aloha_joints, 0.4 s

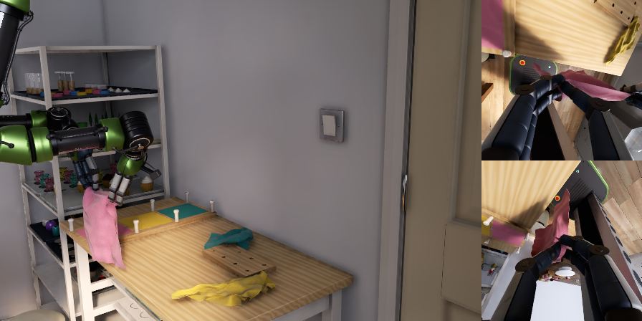R joints 9 -29 122 49 -83 134, 267 -121 1021, -25 36 -90, -72 -69 -8, 0, tips 0 -4 146, 12 6 147, -12 3 148. L joints -8 -36 123 -119 70 -88, 267 58 1019, 14 -34 -93, 14 -92 36, 0, tips 0 6 146, 12 -5 147, -12 -5 147. Torso joints 842. Base. Camera -204 -1303 1383, 59 78 -21, 80 -60 -3
[-0.144, -0.633, 2.143, -2.081, 1.217, -1.530, 0.00, 0.000, 0.006, 0.146, 0.012, -0.005, 0.147, -0.012, -0.005, 0.147, 0.154, -0.504, 2.122, 0.863, -1.447, 2.336, 0.00, 0.000, -0.004, 0.146, 0.012, 0.006, 0.147, -0.012, 0.003, 0.148, 0.842, 0.000, 0.000, 0.000]

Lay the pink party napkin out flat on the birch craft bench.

[-0.154, -0.627, 2.003, -2.035, 1.146, -1.653, 0.00, 0.000, -0.013, 0.137, 0.012, 0.010, 0.140, -0.012, 0.010, 0.140, 0.158, -0.509, 1.990, 0.882, -1.362, 2.228, 0.00, 0.000, 0.015, 0.137, 0.012, -0.009, 0.140, -0.012, -0.012, 0.140, 0.842, 0.000, 0.000, 0.000]
